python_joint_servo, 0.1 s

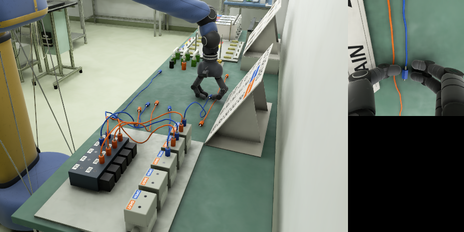R joints 83 -6 -126 32 -61 23 -32, 1016 27 5, 5 0 -100, -98 18 -5, 22, tips 0 -23 158, 15 22 161, -15 21 160. Torso joints 846. Camera 1176 -1233 622, -22 84 -49, 97 26 2
arm.servo_j([1.456, -0.108, -2.203, 0.563, -1.068, 0.395, -0.562])
arm.gripper.move(0.022)
arm.move_thumb(0.000, -0.023, 0.158)
arm.move_index(0.015, 0.022, 0.161)
arm.move_middle(-0.015, 0.021, 0.160)
torso.move(0.846)

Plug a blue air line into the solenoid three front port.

arm.gripper.move(0.016)
arm.move_thumb(0.000, -0.019, 0.159)
arm.move_index(0.015, 0.017, 0.161)
arm.move_middle(-0.015, 0.016, 0.160)
